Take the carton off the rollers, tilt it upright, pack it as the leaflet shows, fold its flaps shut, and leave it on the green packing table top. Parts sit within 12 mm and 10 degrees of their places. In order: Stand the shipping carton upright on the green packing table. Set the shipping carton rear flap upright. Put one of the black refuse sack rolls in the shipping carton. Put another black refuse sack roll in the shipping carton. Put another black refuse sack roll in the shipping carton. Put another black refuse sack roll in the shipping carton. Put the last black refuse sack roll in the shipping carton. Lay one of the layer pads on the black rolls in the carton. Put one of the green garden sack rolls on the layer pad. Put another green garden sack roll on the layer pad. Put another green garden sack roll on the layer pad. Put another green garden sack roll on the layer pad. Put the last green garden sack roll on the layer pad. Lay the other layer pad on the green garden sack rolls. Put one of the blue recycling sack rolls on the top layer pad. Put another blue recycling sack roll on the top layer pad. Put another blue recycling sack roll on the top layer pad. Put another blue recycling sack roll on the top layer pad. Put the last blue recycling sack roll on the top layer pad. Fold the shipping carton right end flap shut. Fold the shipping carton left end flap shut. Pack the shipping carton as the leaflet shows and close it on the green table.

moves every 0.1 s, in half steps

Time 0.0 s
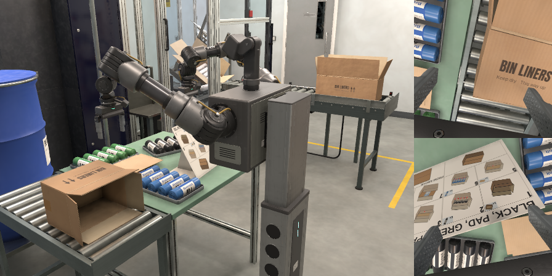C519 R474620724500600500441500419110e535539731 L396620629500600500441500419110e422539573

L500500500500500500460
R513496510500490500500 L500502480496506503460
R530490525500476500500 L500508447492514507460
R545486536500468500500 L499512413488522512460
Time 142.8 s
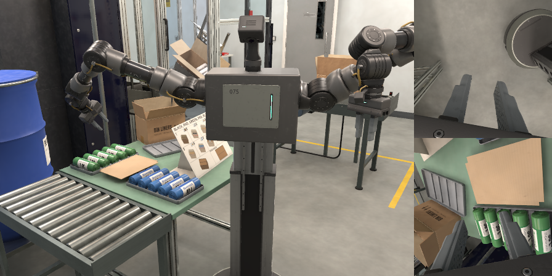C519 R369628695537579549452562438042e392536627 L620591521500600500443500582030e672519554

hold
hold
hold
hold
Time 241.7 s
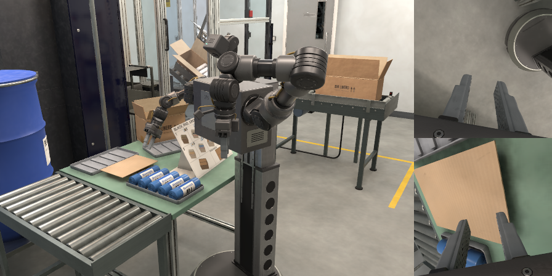C519 R409682754463579451547561563034e490600799 L513609535500600500517500599030e574537522

hold
hold
hold
hold
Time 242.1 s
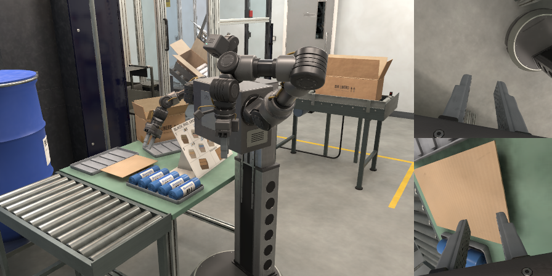C519 R409682754463579451547561563034e490600799 L513609535500600500517500599030e574537522

hold
hold
hold
hold
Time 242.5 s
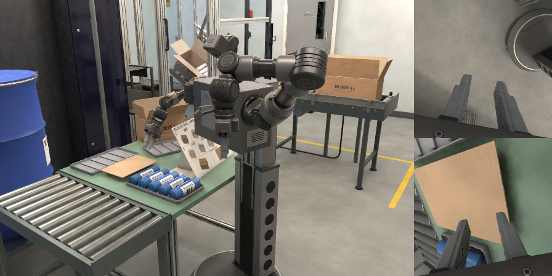C519 R409682754463579451547561563034e490600799 L513609535500600500517500599030e574537522

hold
hold
hold
hold
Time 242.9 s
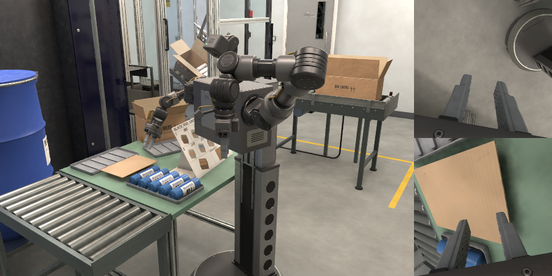C519 R409682754463579451547561563034e490600799 L513609535500600500517500599030e574537522

hold
hold
hold
hold
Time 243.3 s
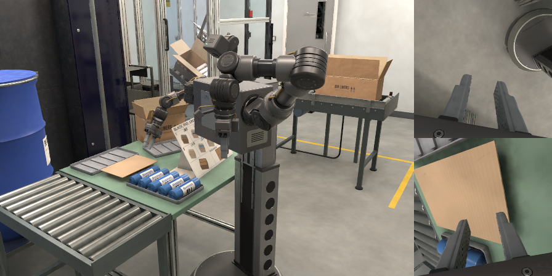C519 R409682754463579451547561563034e490600799 L513609535500600500517500599030e574537522

hold
hold
hold
hold
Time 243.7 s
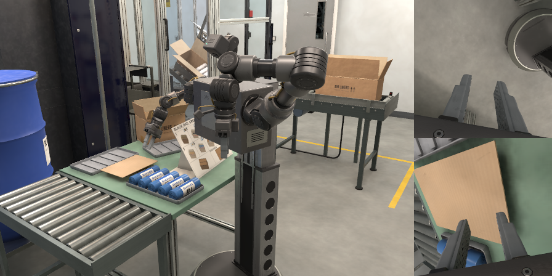C519 R409682754463579451547561563034e490600799 L513609535500600500517500599030e574537522

hold
hold
hold
hold
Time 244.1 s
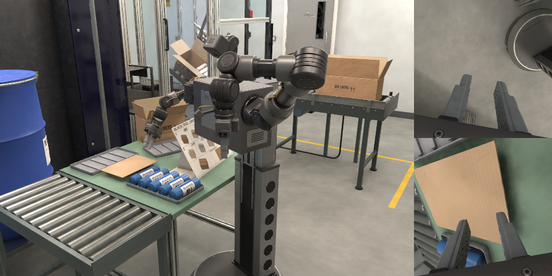C519 R409682754463579451547561563034e490600799 L513609535500600500517500599030e574537522

hold
hold
hold
hold
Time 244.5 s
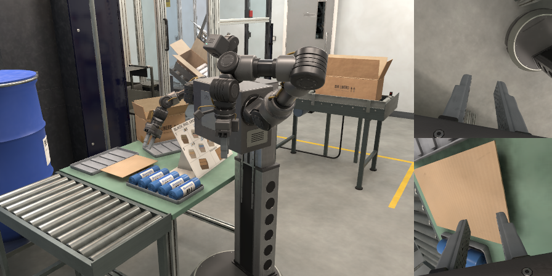C519 R409682754463579451547561563034e490600799 L513609535500600500517500599030e574537522

hold
hold
hold
hold
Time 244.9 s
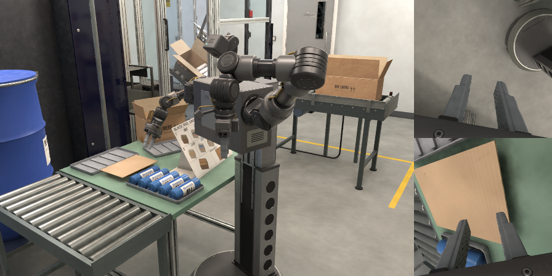C519 R409682754463579451547561563034e490600799 L513609535500600500517500599030e574537522

hold
hold
hold
hold
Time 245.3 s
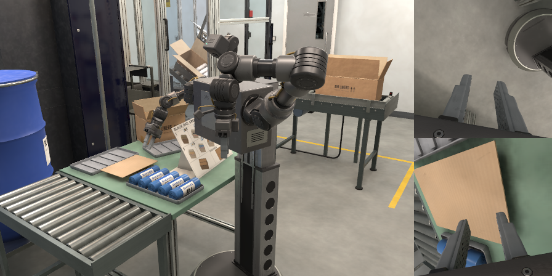C519 R409682754463579451547561563034e490600799 L513609535500600500517500599030e574537522

hold
hold
hold
hold
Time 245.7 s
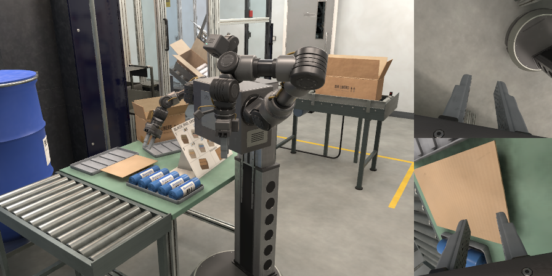C519 R409682754463579451547561563034e490600799 L513609535500600500517500599030e574537522

hold
hold
hold
hold
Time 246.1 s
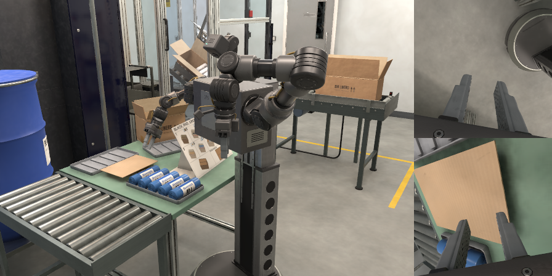C519 R409682754463579451547561563034e490600799 L513609535500600500517500599030e574537522

hold
hold
hold
hold
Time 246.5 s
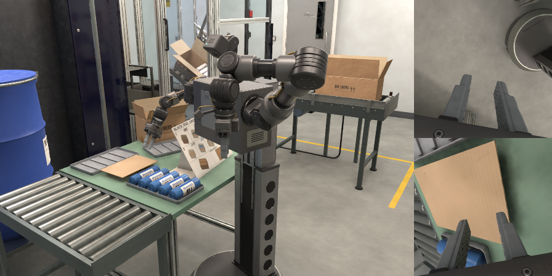C519 R409682754463579451547561563034e490600799 L513609535500600500517500599030e574537522

hold
hold
hold
hold
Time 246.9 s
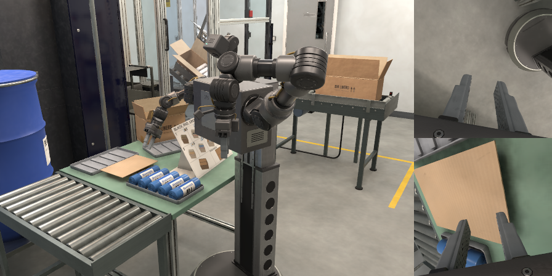C519 R409682754463579451547561563034e490600799 L513609535500600500517500599030e574537522

hold
hold
hold
hold
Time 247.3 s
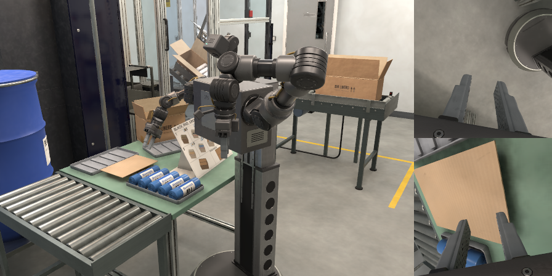C519 R409682754463579451547561563034e490600799 L513609535500600500517500599030e574537522

hold
hold
hold
hold
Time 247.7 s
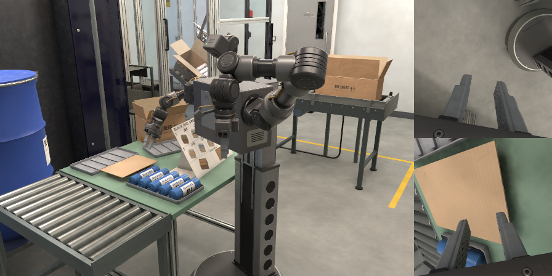C519 R409682754463579451547561563034e490600799 L513609535500600500517500599030e574537522

hold
hold
hold
hold
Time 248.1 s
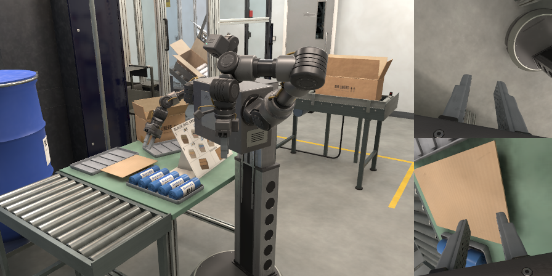C519 R409682754463579451547561563034e490600799 L513609535500600500517500599030e574537522

R496526498
R494552495
R492568494
R494566495e481544493
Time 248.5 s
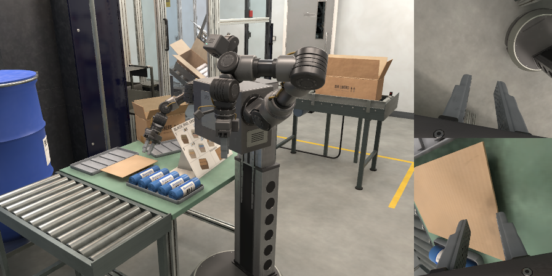C519 R408692753464579450547561563034e487605799 L513609535500600500517500599030e574537522

R495554496e490538493
R496540494
R494522489
R490508484
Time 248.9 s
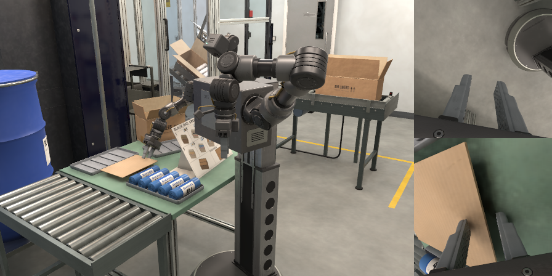C519 R407699751463579451547562563034e485611798 L513609535500600500517500599030e574537522

R490502484
R491500487
hold
hold
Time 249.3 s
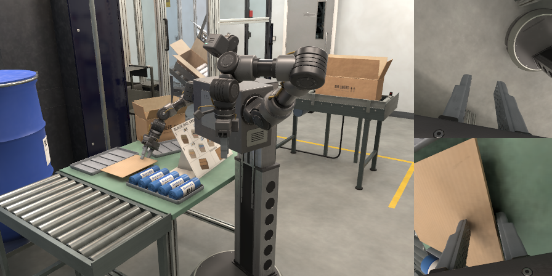C519 R405699749464579451547561563034e482612797 L513609535500600500517500599030e574537522

hold
R500500500500500500466
hold
hold
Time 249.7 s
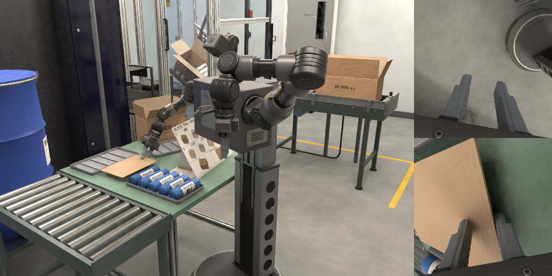C519 R405699749463578450546562563029e482612797 L513609535500600500517500599030e574537522

hold
hold
hold
R501508503
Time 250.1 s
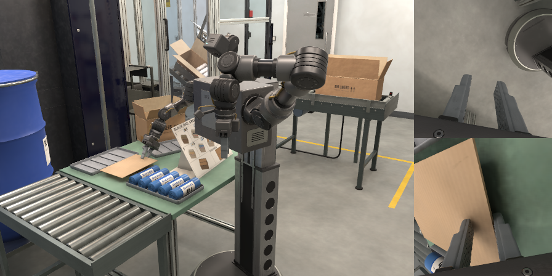C519 R405698749462577448545564562026e484613797 L513609535500600500517500599030e574537522

hold
hold
R500490500507500494500
R500472500
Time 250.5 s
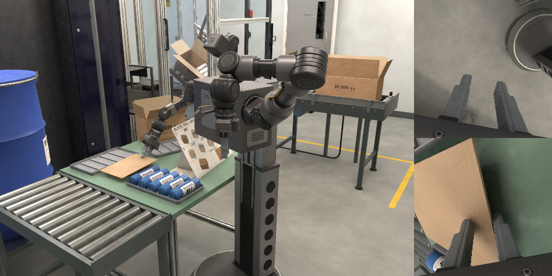C519 R405696749462576448545564562025e484612797 L513609535500600500517500599030e574537522

R499460497
R498458495
R493448490e493470506
R489434486e489464506
